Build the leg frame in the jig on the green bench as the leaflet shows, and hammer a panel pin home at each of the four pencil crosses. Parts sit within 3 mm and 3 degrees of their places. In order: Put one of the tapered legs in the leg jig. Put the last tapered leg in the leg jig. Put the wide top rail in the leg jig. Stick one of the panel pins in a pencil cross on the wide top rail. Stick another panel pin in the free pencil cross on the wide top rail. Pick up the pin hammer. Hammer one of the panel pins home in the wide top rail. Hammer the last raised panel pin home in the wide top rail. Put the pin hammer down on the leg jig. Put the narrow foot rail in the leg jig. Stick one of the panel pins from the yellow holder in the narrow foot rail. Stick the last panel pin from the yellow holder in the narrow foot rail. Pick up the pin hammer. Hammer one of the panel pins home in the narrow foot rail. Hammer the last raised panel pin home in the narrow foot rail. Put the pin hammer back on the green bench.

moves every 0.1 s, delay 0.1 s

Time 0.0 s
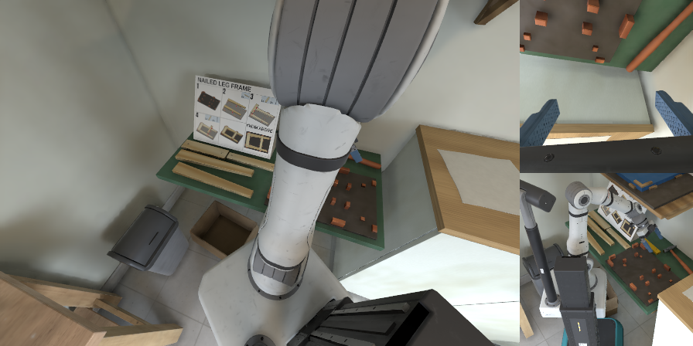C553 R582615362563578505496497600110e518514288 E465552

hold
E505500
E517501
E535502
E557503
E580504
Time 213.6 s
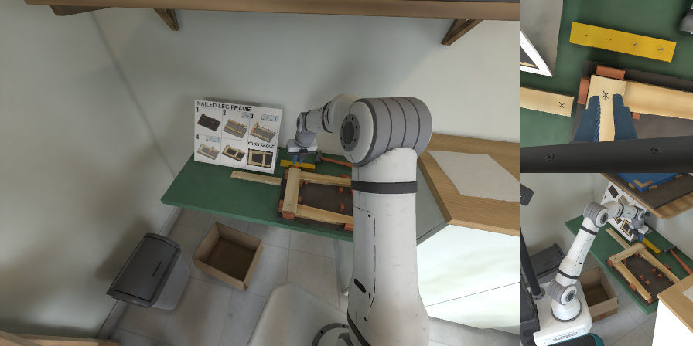C547 R543649400499598519600500506014e548543308 E529547

R513485502500499500526
R523484503500493498500
R529491503500487495500
R528496503501483493500
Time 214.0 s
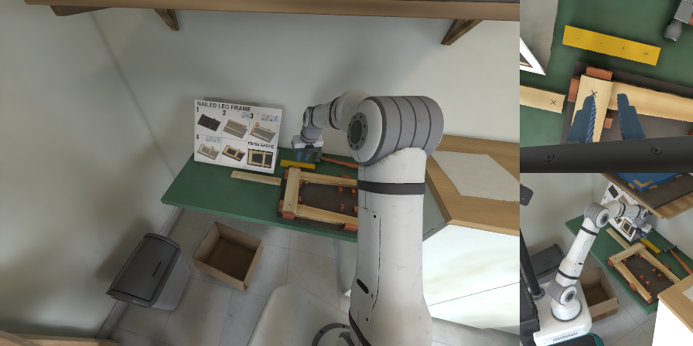C547 R550644401499598518599499512029e550542307 E529547

R524498503501482493500
R520498502501482493500
R519498503501482493500
R519498503501482492500
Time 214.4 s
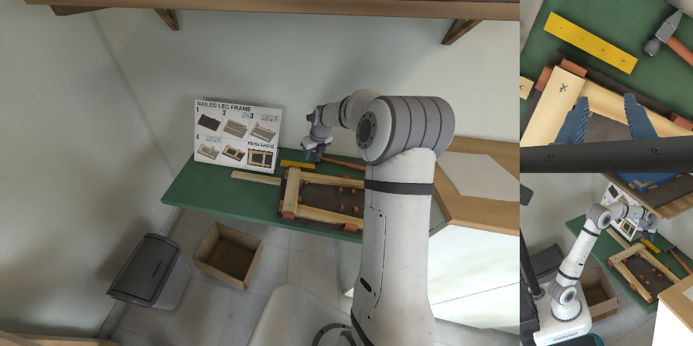C547 R561643402504598520591488539040e555542307 E529547

R519498503501481492500
R519500504501482493500
R520501505501482493500
R519501507501482493500
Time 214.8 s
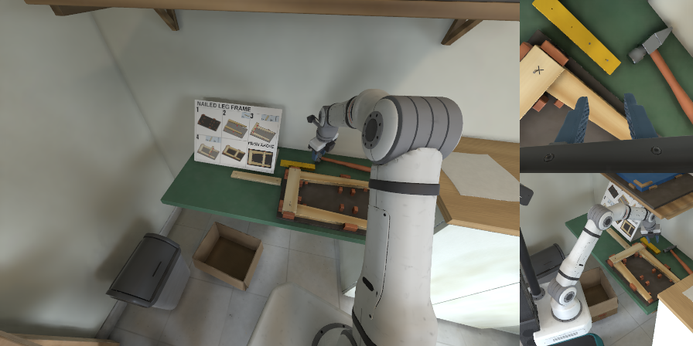C547 R568643404508597523578479559040e556542307 E529547

R518502508501482493500
R518503510501482493500
R518505511501482493500
R516506513501482493500
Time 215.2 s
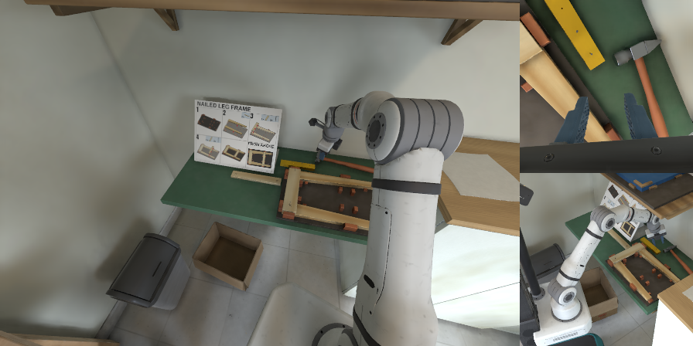C547 R576644408512596527555471578040e560544309 E529547

R516507516501483493500
R518512523501486494500
R520517530501491496500
R517517529
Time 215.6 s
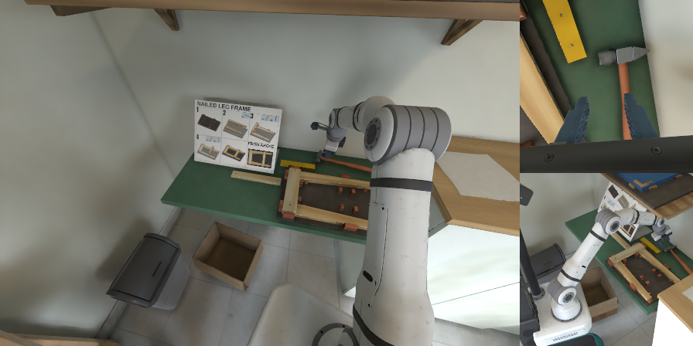C547 R584649417513594531536467587040e563552316 E529547

R512511523
R506504512501500500500
R502501504
hold
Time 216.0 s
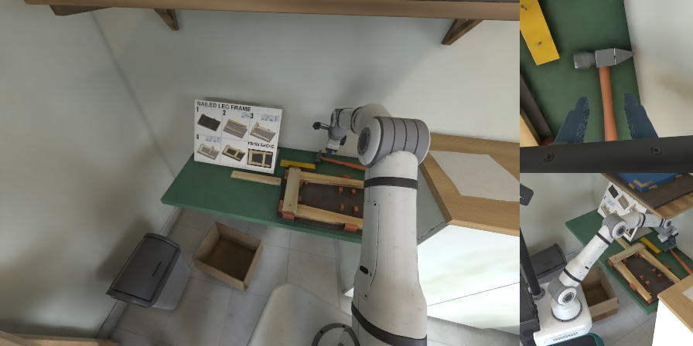C547 R587652424513594531535466587040e565558320 E529547

hold
hold
R501510505
R502520509
R503531512
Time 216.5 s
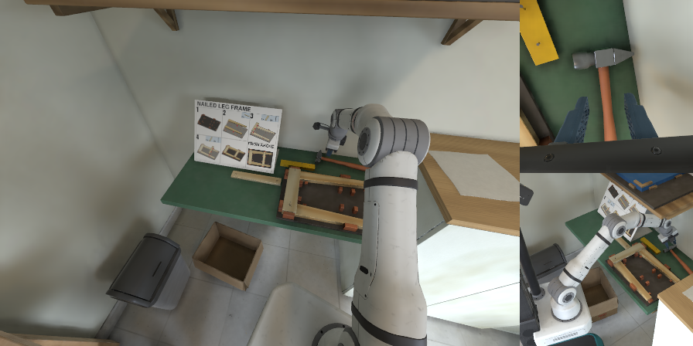C547 R587653424513594531535466587040e565559321 E529547

R503534512500499500500
R503531510
R502524508
R501518504
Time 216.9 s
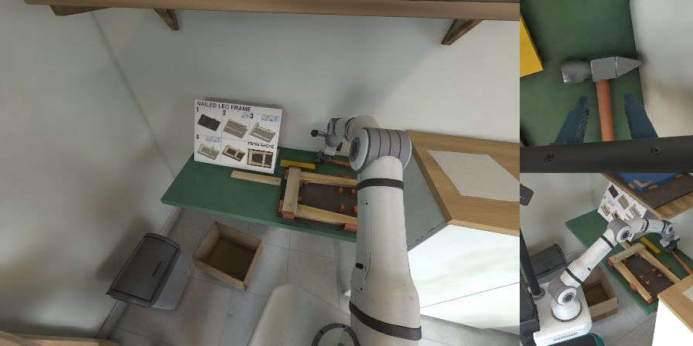C547 R589667429513594531534466588040e567571328 E529547

R500514501
R500509501
hold
R500503501500500500460
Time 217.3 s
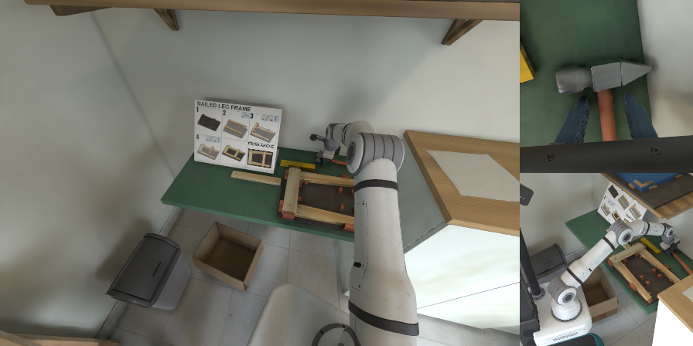C547 R589672430513594531534466588040e567574329 E529547

hold
hold
hold
hold
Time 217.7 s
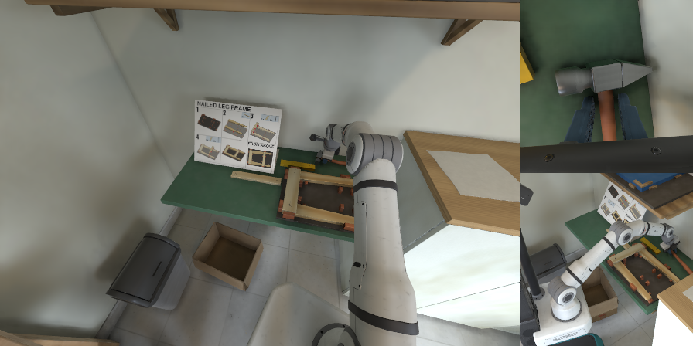C547 R589672430513594531534467588022e567574329 E529547

hold
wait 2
R500493498
R499484496
R498471492
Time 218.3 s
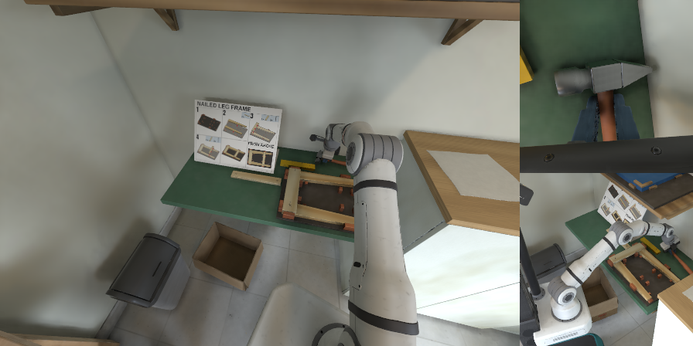C547 R589672430513594531534467588016e567574329 E529547

R496464488
R494460481
R492463476500502500500
R491472474500508500500
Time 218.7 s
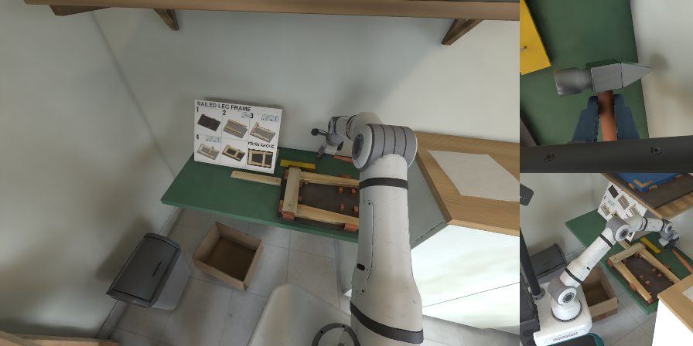C547 R587658424513594531534466588016e565559320 E529547

R491484475500515500500
R492492480500519500500
R493495483500519500500
R493497486499519500500
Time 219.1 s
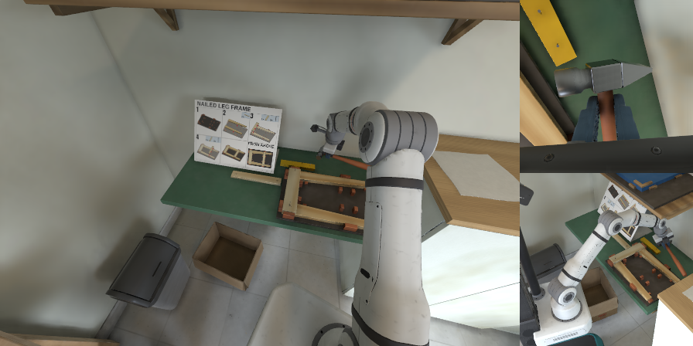C547 R584652415520594528552466578016e561551315 E529547

R494497486500520500500
R495498486500520500500
R494498485500519500500
R494497486500519500500
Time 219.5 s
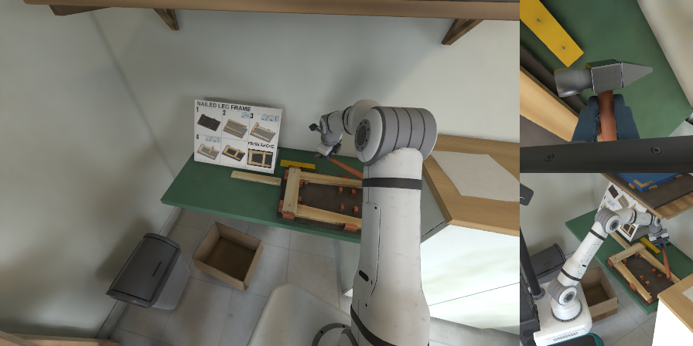C547 R582652409526594522570466563016e559550314 E529547

R494497485500520500500
R493496485500520500500
R492497485500519500500
R492497486500519500500
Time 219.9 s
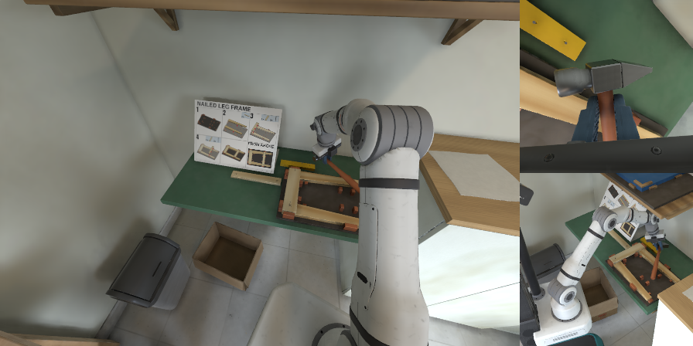C547 R579651403531594513586466538016e555548313 E529547

R493498485500519500500
R493497485500519500500
R493498485500519500500
R492498485500520500500
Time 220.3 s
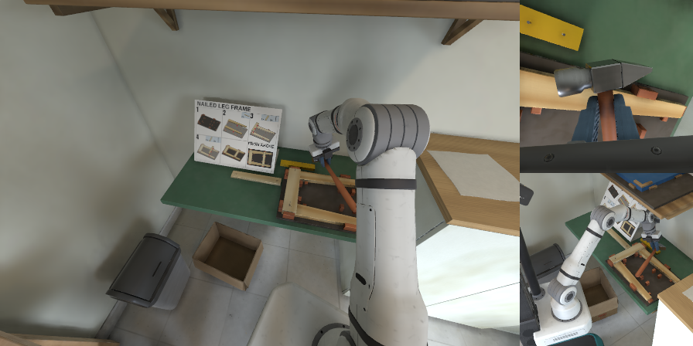C547 R576651397534594505593466516016e554548313 E529547

R492499485500520500500
R491501482500519500500
R489506480500518500500
R489516481500512500500
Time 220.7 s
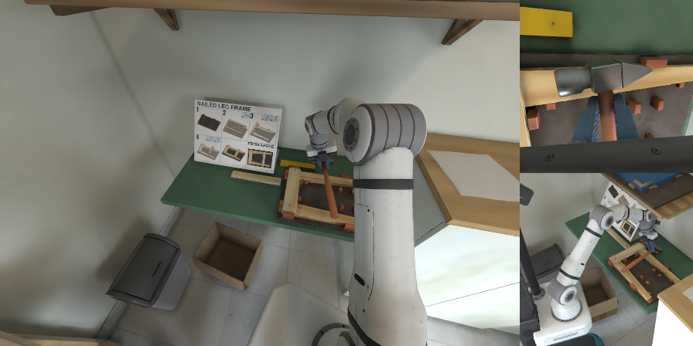C547 R572651390533594494593466487016e551547312 E529547

R491525484500505500500
R495525490
R497519495
R499513498
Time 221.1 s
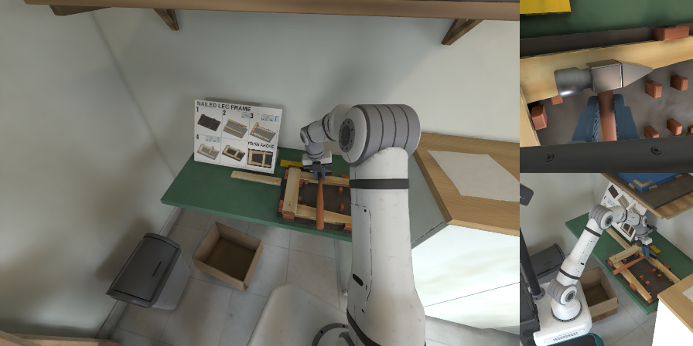C547 R569661384533594492592466480016e550549314 E529547

R500511499
R500506500
hold
R500499500
